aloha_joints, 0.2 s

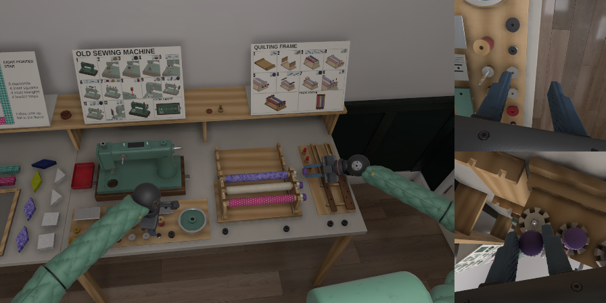R joints 59 57 -71 104 -65 36 89, 799 -182 118, 28 83 -48, -82 -5 -56, 28. L joints 81 82 -85 126 -94 87 -56, 577 455 166, 0 0 -100, -98 17 0, 44. Torso joints 631. Base. Camera -58 310 1391, 61 -10 -78, -11 -99 4
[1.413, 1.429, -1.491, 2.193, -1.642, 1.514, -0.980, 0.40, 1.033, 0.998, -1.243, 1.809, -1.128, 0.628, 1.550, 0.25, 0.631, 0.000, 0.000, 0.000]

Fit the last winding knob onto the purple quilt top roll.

[1.413, 1.429, -1.492, 2.194, -1.642, 1.514, -0.980, 0.40, 0.954, 0.976, -1.192, 1.765, -1.029, 0.611, 1.436, 0.00, 0.632, 0.000, 0.000, 0.000]
